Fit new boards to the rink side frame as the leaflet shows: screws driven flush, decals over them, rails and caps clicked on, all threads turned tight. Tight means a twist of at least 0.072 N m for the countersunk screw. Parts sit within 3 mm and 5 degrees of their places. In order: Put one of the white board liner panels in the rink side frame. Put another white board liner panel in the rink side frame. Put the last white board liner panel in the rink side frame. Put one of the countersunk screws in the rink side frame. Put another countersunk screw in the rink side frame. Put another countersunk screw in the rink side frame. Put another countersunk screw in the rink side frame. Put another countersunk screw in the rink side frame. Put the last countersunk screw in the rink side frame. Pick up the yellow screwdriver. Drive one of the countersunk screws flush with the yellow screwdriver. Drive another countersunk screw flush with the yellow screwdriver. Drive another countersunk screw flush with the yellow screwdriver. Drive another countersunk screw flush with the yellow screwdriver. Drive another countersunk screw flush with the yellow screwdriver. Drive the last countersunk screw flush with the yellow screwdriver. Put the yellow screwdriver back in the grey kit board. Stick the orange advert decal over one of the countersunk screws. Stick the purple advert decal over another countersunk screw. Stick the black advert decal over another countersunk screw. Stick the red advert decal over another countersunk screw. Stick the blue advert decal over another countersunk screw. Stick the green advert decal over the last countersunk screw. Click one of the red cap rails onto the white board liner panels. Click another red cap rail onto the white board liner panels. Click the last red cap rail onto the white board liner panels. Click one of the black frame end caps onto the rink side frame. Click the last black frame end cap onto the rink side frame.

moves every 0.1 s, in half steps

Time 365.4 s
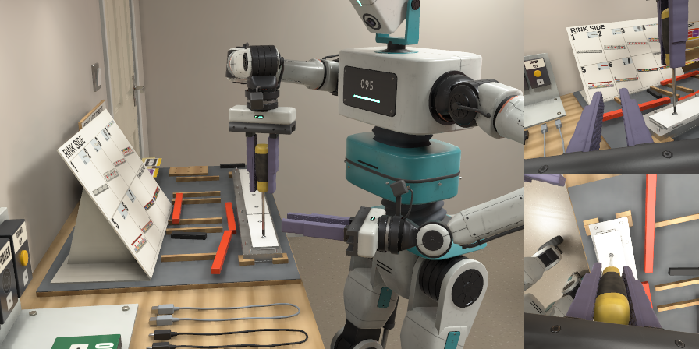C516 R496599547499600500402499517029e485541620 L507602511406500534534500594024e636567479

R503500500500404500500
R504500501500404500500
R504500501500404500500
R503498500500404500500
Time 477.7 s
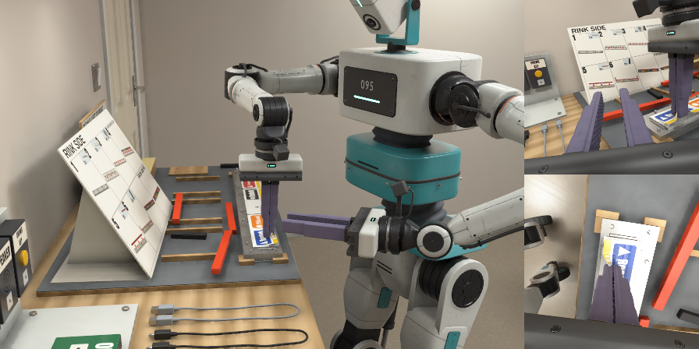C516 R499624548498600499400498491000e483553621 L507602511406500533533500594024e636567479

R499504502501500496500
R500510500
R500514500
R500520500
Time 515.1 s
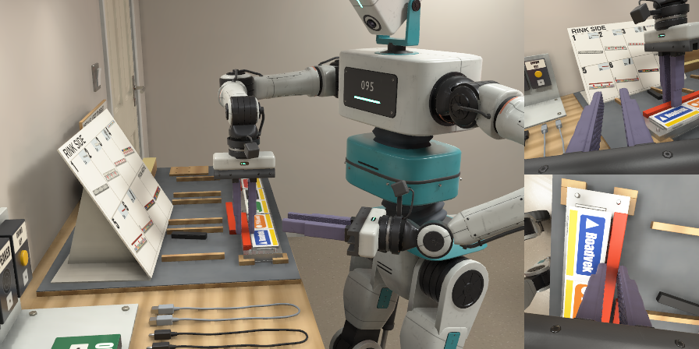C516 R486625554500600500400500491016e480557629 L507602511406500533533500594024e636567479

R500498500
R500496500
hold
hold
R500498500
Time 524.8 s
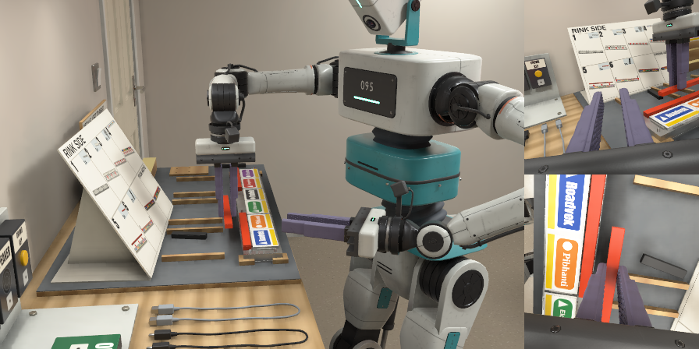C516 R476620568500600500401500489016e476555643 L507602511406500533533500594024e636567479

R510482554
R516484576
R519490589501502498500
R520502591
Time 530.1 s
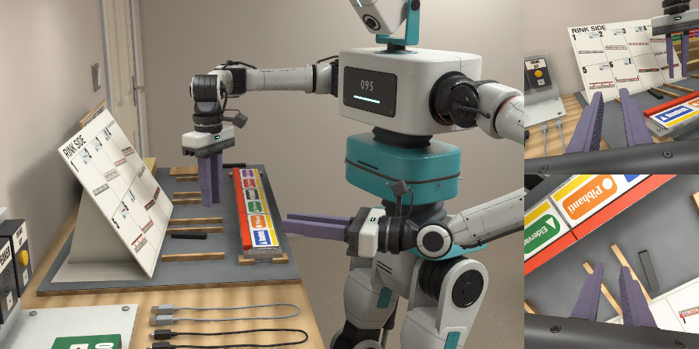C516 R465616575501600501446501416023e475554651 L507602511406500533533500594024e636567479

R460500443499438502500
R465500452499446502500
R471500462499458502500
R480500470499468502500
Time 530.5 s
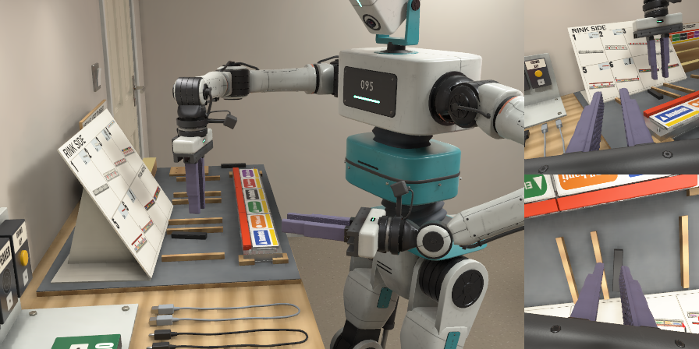C516 R459616565501600501480501402023e477553638 L507602511406500533533500594024e636567479

R485500479499478502500
R491500489499488502500
hold
hold
hold
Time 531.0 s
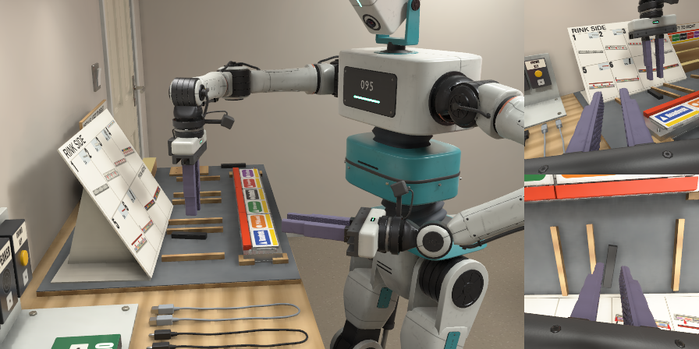C516 R457616563500600501488501401023e478553635 L507602511406500533533500594024e636567479

R499526502499500502500
R499552502
R499556502
R498544499
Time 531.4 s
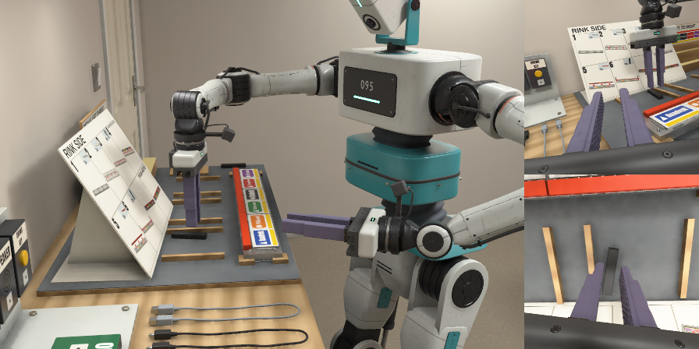C516 R457624563500600500488500401023e478557636 L507602511406500533533500594024e636567479

R500534500
R502524501
R500512500
hold
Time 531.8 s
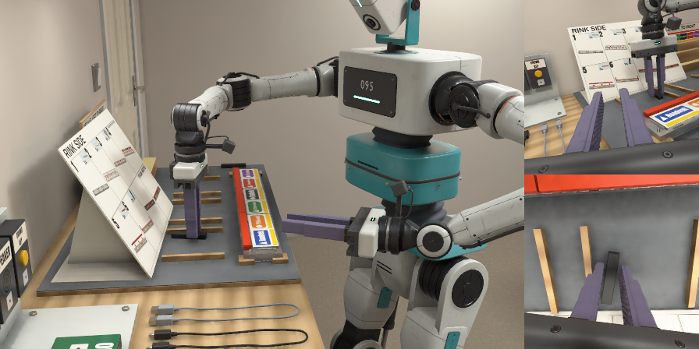C516 R457630563500600500488500401023e478560636 L507602511406500533533500594024e636567479

R500500500
R500500500500500500477
hold
hold
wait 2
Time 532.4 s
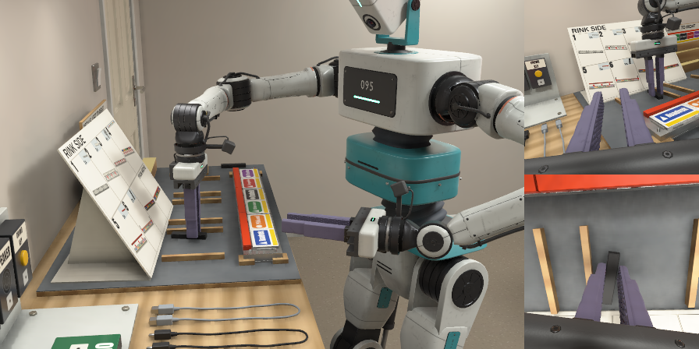C516 R457630563500600500488500401015e478560636 L507602511406500533533500594024e636567479

hold
R500496500
R500478500
R500458500
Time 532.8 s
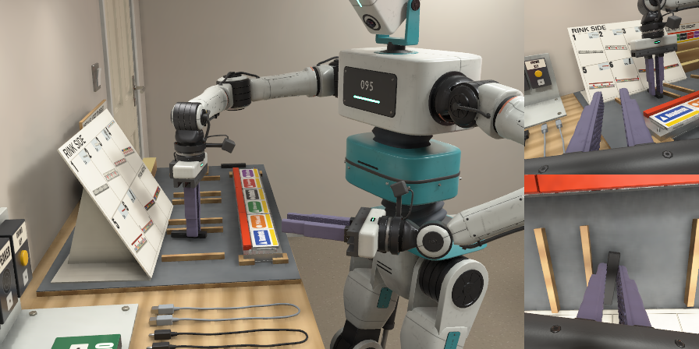C516 R457629563500600500488500401015e478559636 L507602511406500533533500594024e636567479

R500454500
R502460501
R500476500
hold
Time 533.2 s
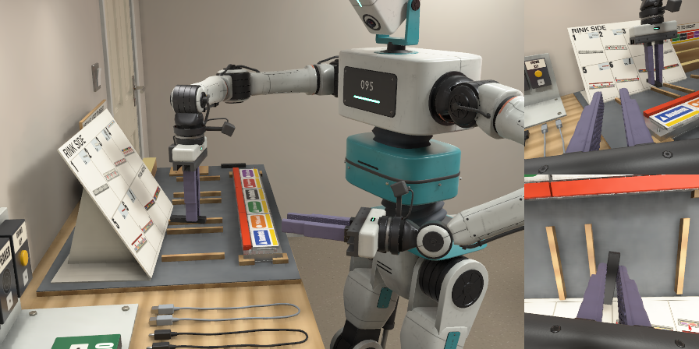C516 R457620563500600500488500401015e478555636 L507602511406500533533500594024e636567479

hold
R522494484500496500500
R544488467500494500500
R561482453500492500500
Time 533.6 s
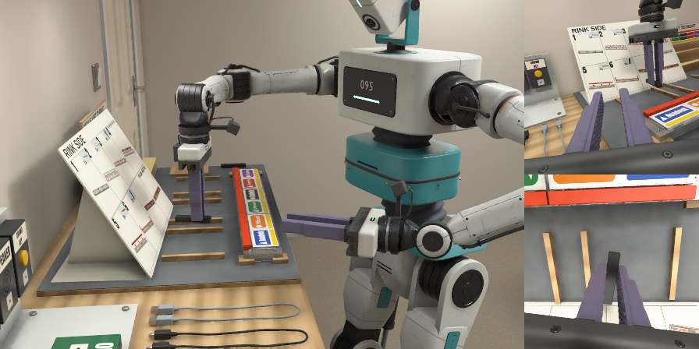C516 R461618560500600500490500400015e478554633 L507602511406500533533500594024e636567479

R572480446500490500500
R577486442500488500500
R577494442498488499500
R577502442498490499500
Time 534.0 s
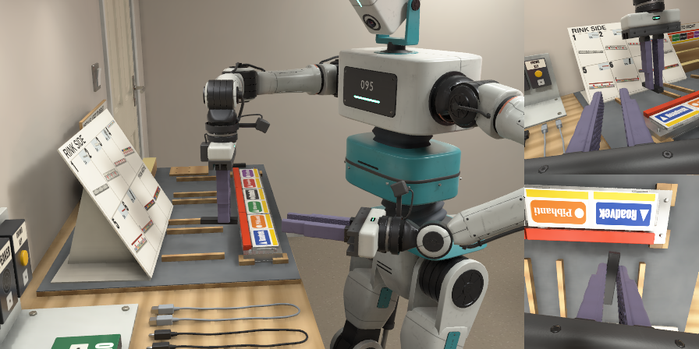C516 R476616550499600500498500400015e483553623 L507602511406500533533500594024e636567479

R577510442500490500500
R576518444500490500500
R571522448498490499500
R555520459498492499500
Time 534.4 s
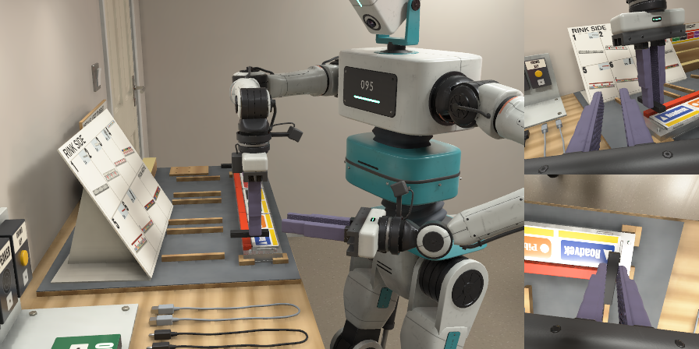C516 R492618537500600500505500400015e490554611 L507602511406500533533500594024e636567479

R536512472500494500500
R518506486
R506502495
hold
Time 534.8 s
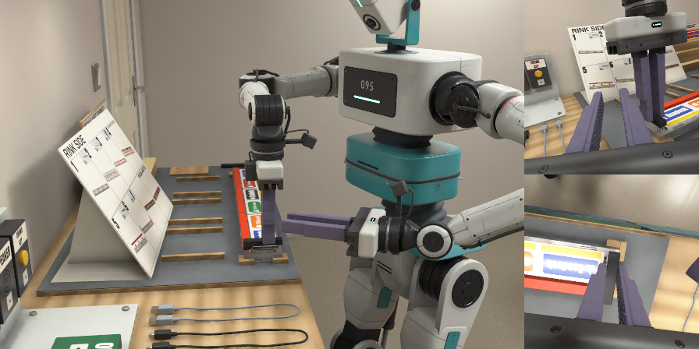C516 R499621532500600500509500400015e493555607 L507602511406500533533500594024e636567479

hold
R500510500
R500520500
R499522502
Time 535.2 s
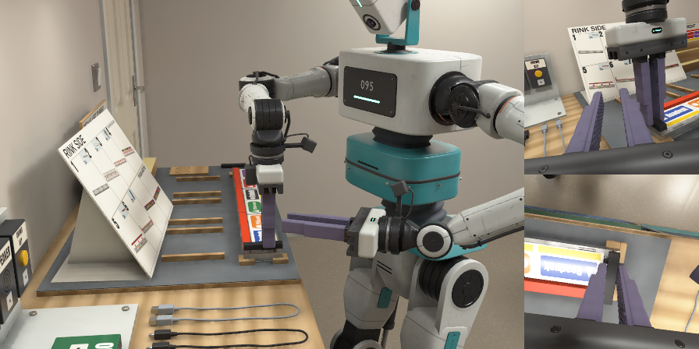C516 R499623532500600500509500400015e493556607 L507602511406500533533500594024e636567479

R499516502
R500510500
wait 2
R500506500
R500510500
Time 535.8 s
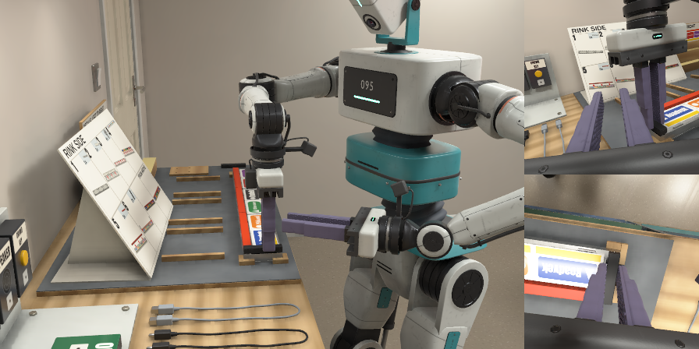C516 R499625532500600500509500400015e493557607 L507602511406500533533500594024e636567479

R500514500
R500518500
hold
hold
R500506500
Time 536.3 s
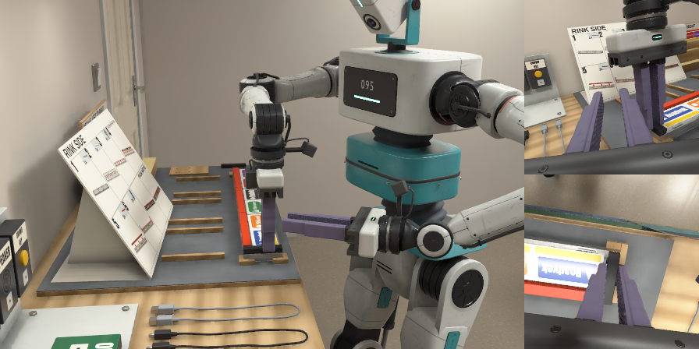C516 R499625532499600500509500400015e493557607 L507602511406500533533500594024e636567479

R500498500500500500500
R500496500
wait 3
R500498500
R500500500
hold
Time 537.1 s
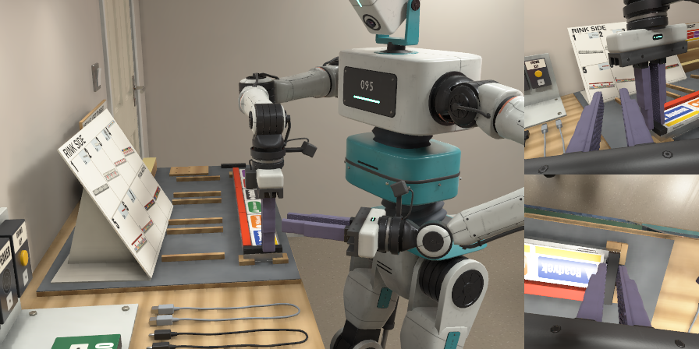C516 R499625532499600500509500400015e493557607 L507602511406500533533500594024e636567479

hold
R500500500498500499514
R500500500498500499510
hold
hold
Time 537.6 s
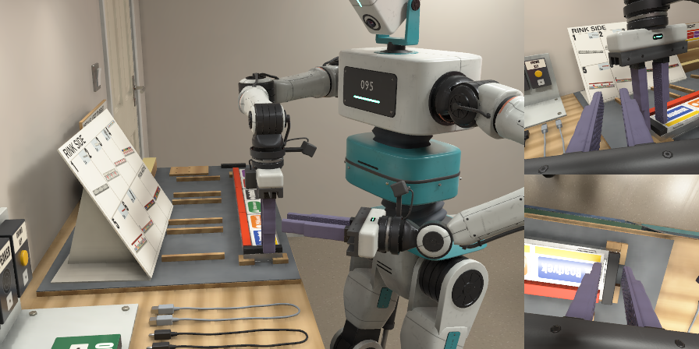C516 R499625532500600500509500400025e493557607 L507602511406500533533500594024e636567479

R499490509
R497472525
R492464551
R488472581
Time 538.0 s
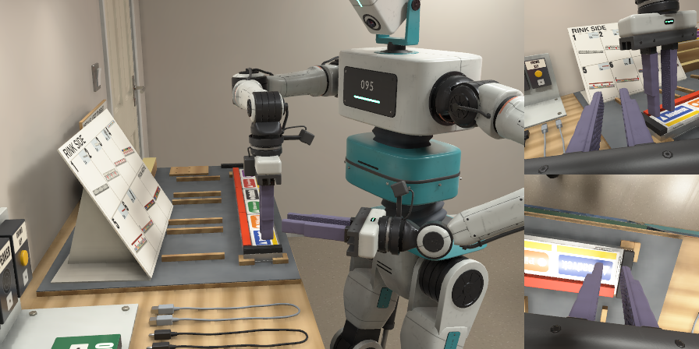C516 R498619540499600499509499400025e489555613 L507602511406500533533500594024e636567479

R485478598
R484478603
R484480603
R485486605503500500500
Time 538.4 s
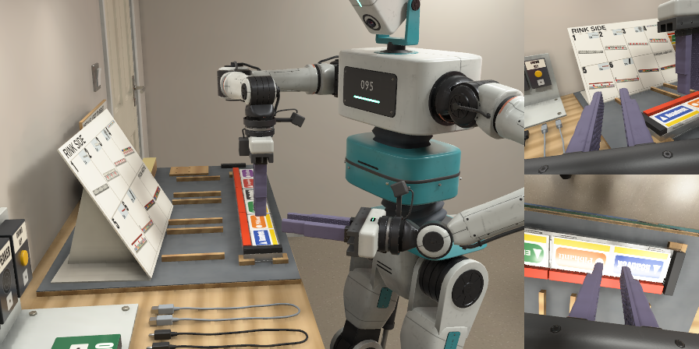C516 R494615562499600498509498400025e478553633 L507602511406500533533500594024e636567479

R485490605
R485492605
R485496605
R485500605
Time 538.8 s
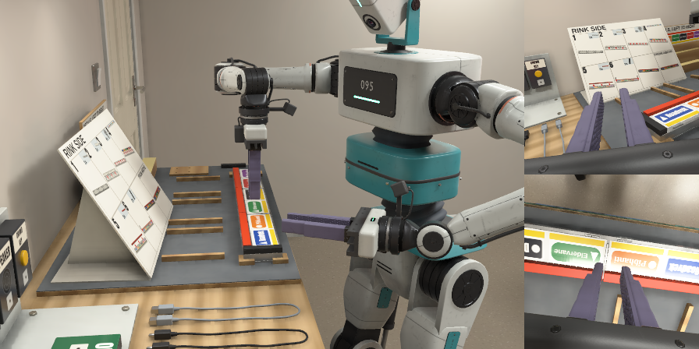C516 R491613582499600499509499400025e475553656 L507602511406500533533500594024e636567479

R485500605
R485500605
R486502607
R485502605e534496606
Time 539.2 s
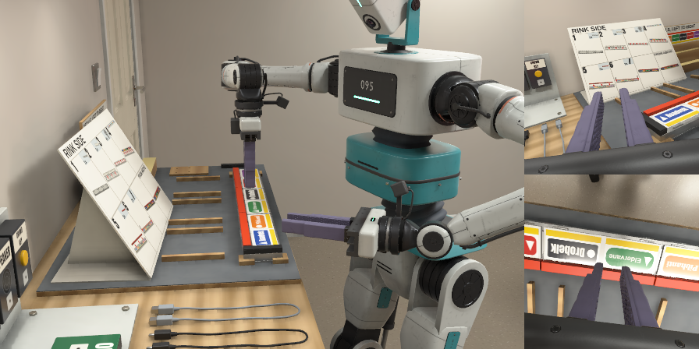C516 R488613608499600499509499400025e478554679 L507602511406500533533500594024e636567479

R485500605
R485500605
R485500605
R485500605
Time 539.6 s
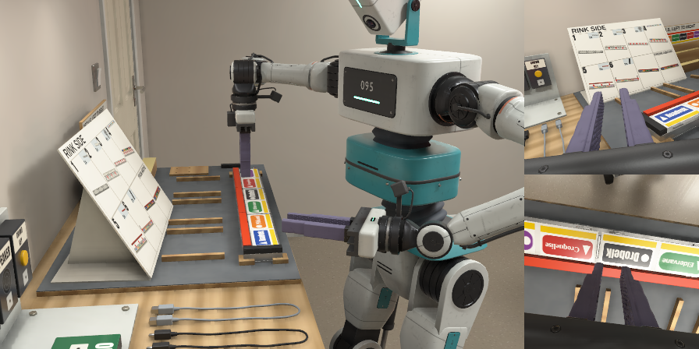C516 R484613630500600499509499400025e489554703 L507602511406500533533500594024e636567479

R484500603
R484500603
R485500605
R485500605
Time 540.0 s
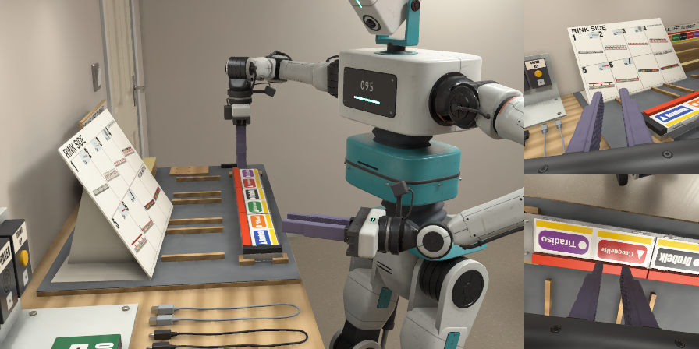C516 R481613650500600499509499400025e507554721 L507602511406500533533500594024e636567479

R483502604
R484502603
R484502603
R483502604e570500526
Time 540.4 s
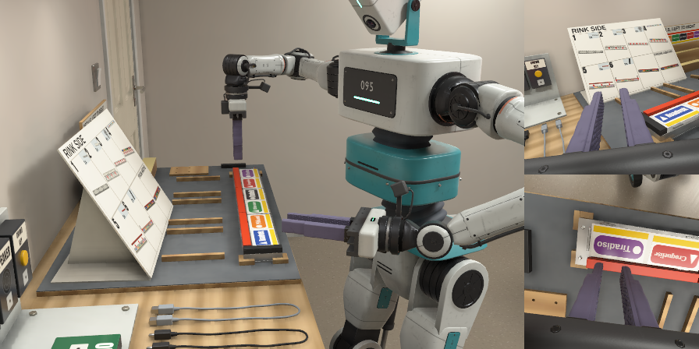C516 R477614676500600499509499400025e526553731 L507602511406500533533500594024e636567479

R485504605e563504519
R486506604
R484508603
R484508603
